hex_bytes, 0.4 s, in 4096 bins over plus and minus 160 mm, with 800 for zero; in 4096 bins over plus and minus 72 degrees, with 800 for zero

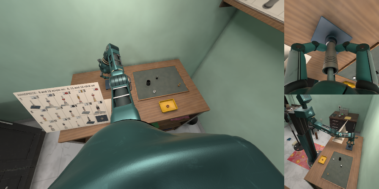R -251 593 517, 0 100 0, 96 0 29, 25, tips 0 -23 137, 17 10 137, -18 10 137. Base. Camera 1494, 0 86 52, 100 0 0

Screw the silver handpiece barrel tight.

7F97FD7F87FB7FAC31F338008AA7A87817B27848C878D781800800800
